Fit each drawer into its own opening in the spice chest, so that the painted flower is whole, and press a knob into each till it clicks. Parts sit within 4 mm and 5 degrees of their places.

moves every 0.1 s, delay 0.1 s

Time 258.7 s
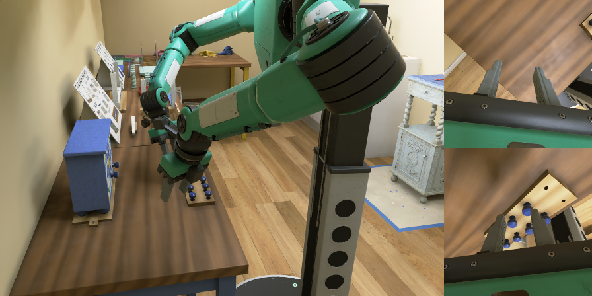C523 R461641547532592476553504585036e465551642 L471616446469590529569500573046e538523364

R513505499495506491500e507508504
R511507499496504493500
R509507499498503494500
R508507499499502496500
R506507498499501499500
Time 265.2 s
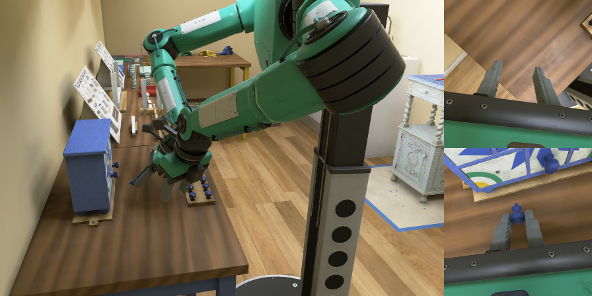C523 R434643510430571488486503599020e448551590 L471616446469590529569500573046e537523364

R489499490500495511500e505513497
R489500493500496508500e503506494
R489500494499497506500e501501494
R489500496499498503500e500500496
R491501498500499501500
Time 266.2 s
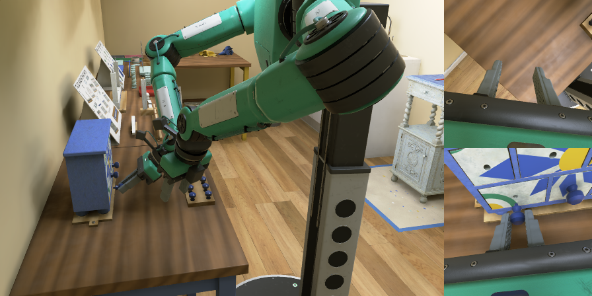C523 R424644504421559482478500597020e450556587 L471616446469590529569500573046e537523364

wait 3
R500499501500500501500
R499498501
R499498501
R499497501499500500500
R499498501
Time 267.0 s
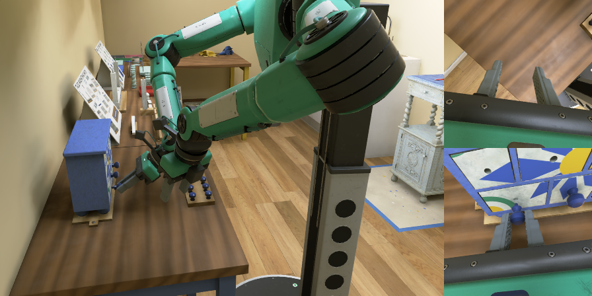C523 R423644504421558482478499597020e450556587 L471616446469590529569500573046e537523364

R499498501
R498499501
R498499500
R498499500
R498499500
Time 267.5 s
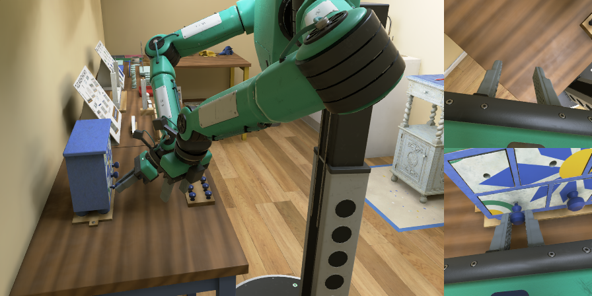C523 R421643504421558482478500598020e450556587 L471616446469590529569500573046e537523364

R498499501
R498499501
R497498501
R498498500
R498499500
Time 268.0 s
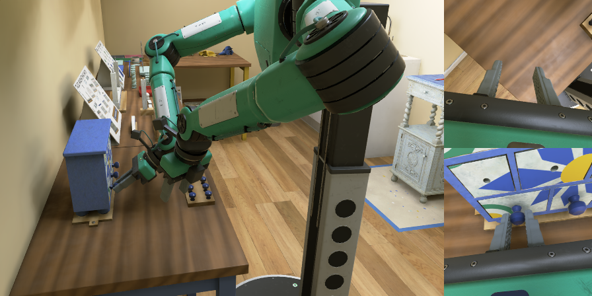C523 R420643504421558482478500597020e450555587 L471616446469590529569500573046e537523364

hold
R498499500
R497499500
R497499500
hold
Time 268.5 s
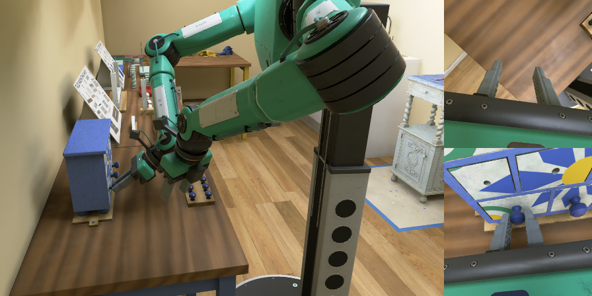C523 R419643504421558482478500598020e450555587 L472616446469590529569500573046e537523364

R496499500
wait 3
R497499500
R498499500
R499499501
R501499501
R502499501
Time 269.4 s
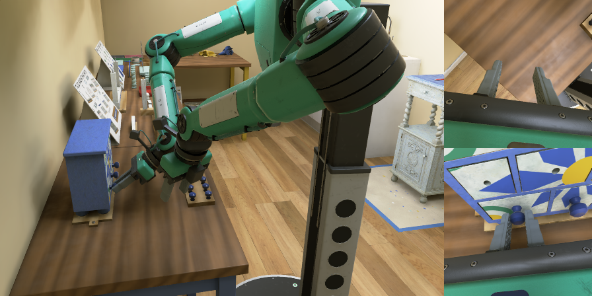C523 R419643504421558482478500598020e450555587 L471616446469590529569500573046e537523364

R504499501
hold
R503499502
hold
hold
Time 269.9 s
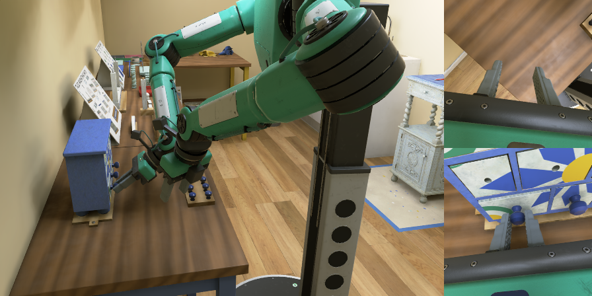C523 R420643504421558482478500597020e450556587 L471616446469590529569500573046e537523364

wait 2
R500499501
R499499501
hold
R499499501
R498499500
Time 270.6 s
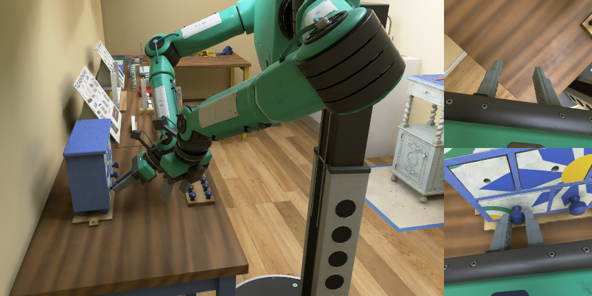C523 R420643504421558482478500597020e450555587 L471616446469590529569500573046e537523364

hold
R500498501
hold
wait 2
R499499501500500501516
hold
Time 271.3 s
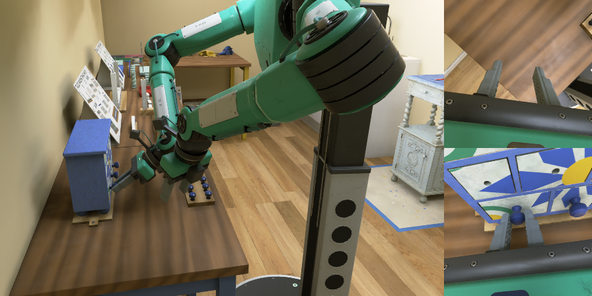C523 R419643504421558482478500598020e450555587 L471616446469590529569500573046e537523364

hold
hold
hold
hold
R504498501
R505498501
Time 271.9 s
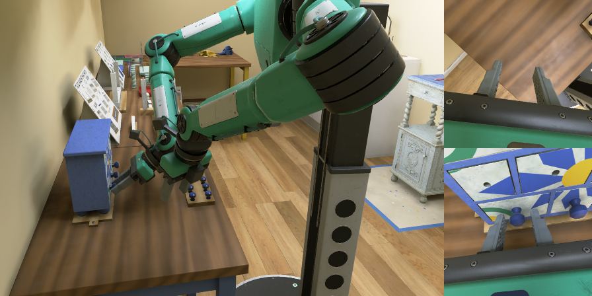C523 R419643504420558482478500598036e450555587 L471616446469590529569500573046e537523364

R508498502
R511498504500501499500
R514498505500501497500
R516498507500502496500e499497503
R517498509500503494500
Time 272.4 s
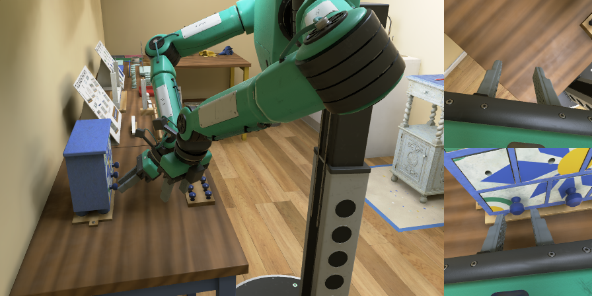C523 R424642504421559483479500598036e450556588 L471616446469590529569500573046e537523364

R518498511500504492500
R519498513500506489500
R519497515500507487500
R518498516500507486500
R517498516500507486500
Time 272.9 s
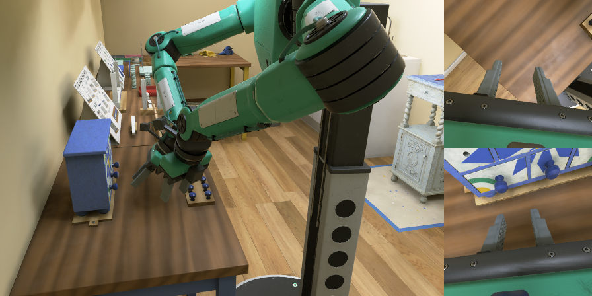C523 R434641511433574490489504599036e449554593 L471616446469590529569500573046e537523364

R518499517500508485500
R519498516500508485500
R519498516500508485500
R518498516500508485500
R518497517500508485500
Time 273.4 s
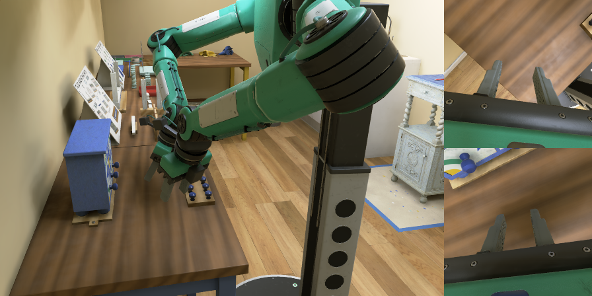C523 R444641519456590498505505600036e450552602 L471616446469590529569500573046e537523364

R519497517500508485500
R518498516500508485500e501496516
R518499516499507485500e502497517
R518499516498507485500e505499521
R519500517497508485500e507501523
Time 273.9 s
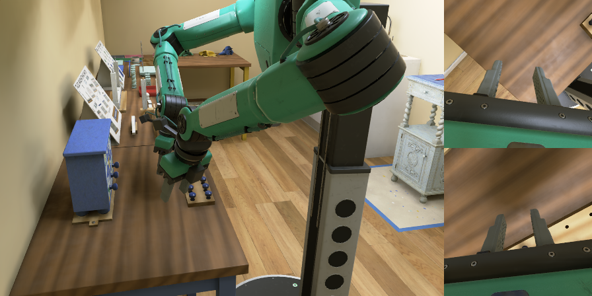C523 R453640528482598501520502598036e451551611 L471616446469590529569500573046e537523364

R519501517496508486500
R519501517495508486500
R518500516494508486500
R518500515494508487500
R518500516494508487500
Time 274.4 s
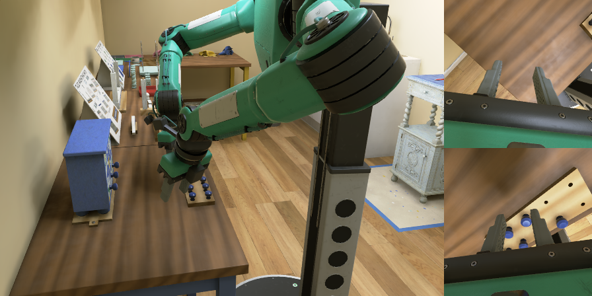C523 R463640536508599493536504593036e456552625 L471616446469590529569500573046e537523364

R518500516493508486500
R517500515493508486500
R518500515494508486500
R516500514494508487500
R516501514494508487500
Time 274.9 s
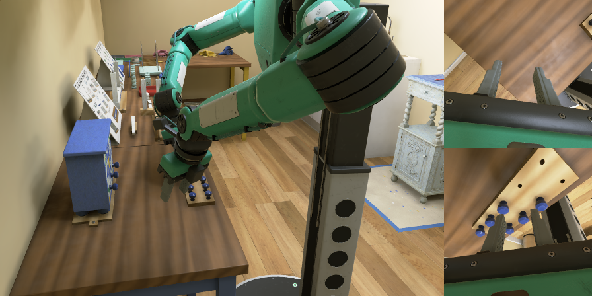C523 R472641544531593478551503586036e465554640 L471616446469590529569500573046e537523364

R516503512495507489500
R515505510496506491500
R513507507496504492500
R511508505497503494500
R508508502498502497500
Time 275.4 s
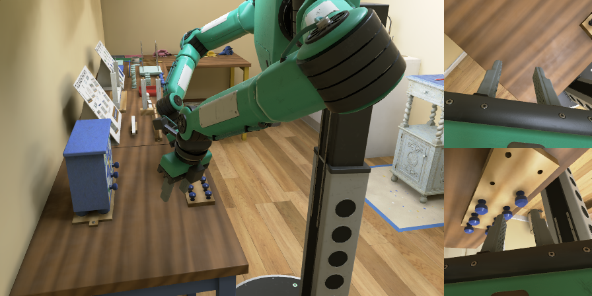C523 R480644549544583466560501580036e474557649 L472616447469590529569500573046e537523364

R506507500499501498500
R504506499
R503504499
R502502500
hold
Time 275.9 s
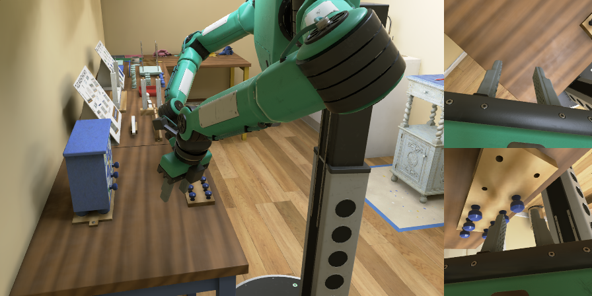C523 R482647548546581464561500579036e475560649 L471616446469590529569500573046e537523364

hold
hold
R501501500
R502503500e497499497
R503506500
R503508499500501501500
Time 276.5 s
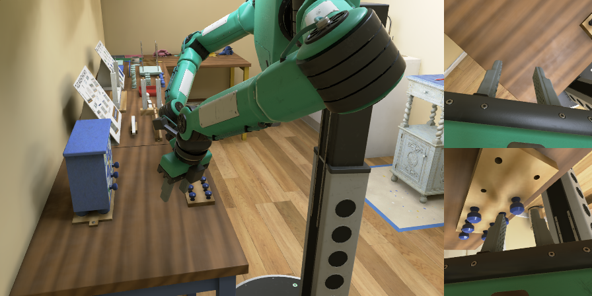C523 R482648548546582465561500579036e475560648 L471616447469590529569500573046e537523364

R504509499
R503508499
R502506500
R502503500
R501501500
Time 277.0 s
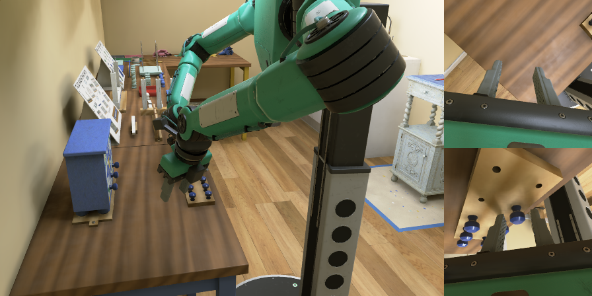C523 R483652548545582464562500578036e475562647 L471616446469590529569500573046e537523364

hold
hold
hold
R501499501500500500474
hold
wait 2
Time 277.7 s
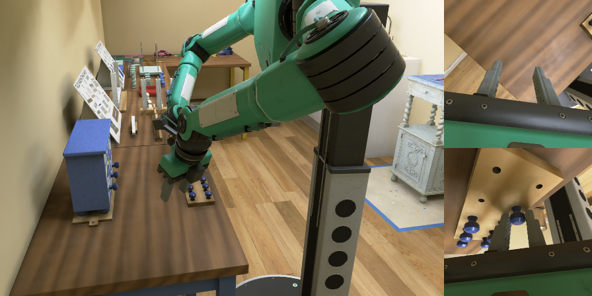C523 R483653547545582464562500578021e475562647 L471616446469590529569500573046e537523364

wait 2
R501499501
R501497501
R501494501
R500491501501499501500
R498489501501499502500
R496489501501498503500
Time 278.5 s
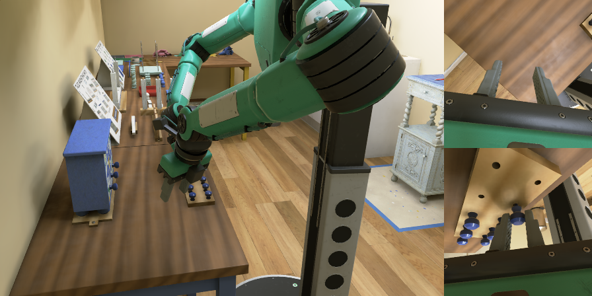C523 R483650548545582465562500579020e475561647 L471616447469590529569500573046e537523364

R493489500502497506500
R490489500504495508500
R486491501505494509500
R483493501505493511500
R482494502506492513500
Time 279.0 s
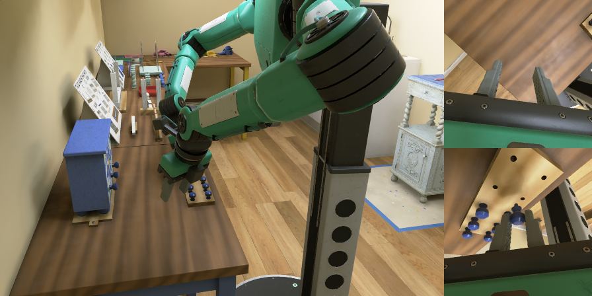C523 R478645548537589473556502583020e471557646 L471616447469590529569500573046e537523364

R482495501507492513500
R481496500506492513500e485490486
R480497501506492514500
R480496501507492514500
R480495501507491514500
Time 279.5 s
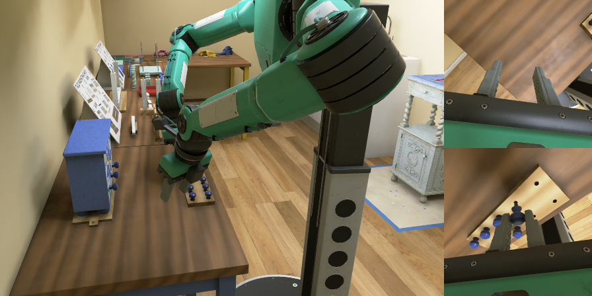C523 R468643548520597486543504590020e464552640 L471616446469590529569500573046e537523364

R480495502506491514500
R480495502505492514500
R480495501505492514500
R480494500504492515500
R480494499503492515500
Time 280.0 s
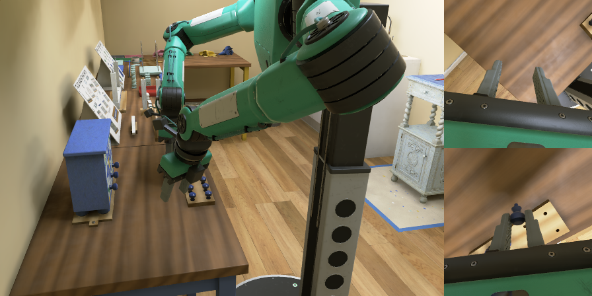C523 R456641549492600500526502597020e459548634 L471616446469590529569500573046e537523364

R480493499502492515500
R480493499501492515500
R481493499501493516500
R481493499500493516500
R480492499500492516500
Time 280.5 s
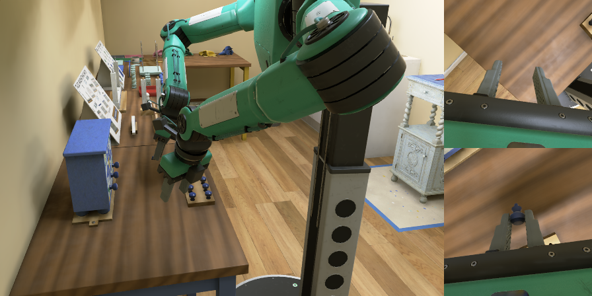C523 R444637548464593501511503599020e457547631 L471616446469590529569500573046e537523364

R480491499500492515500
R481491499500492515500e499496500
R481491499499492516500e500497501
R481491499499492516500
R482492498500492515500
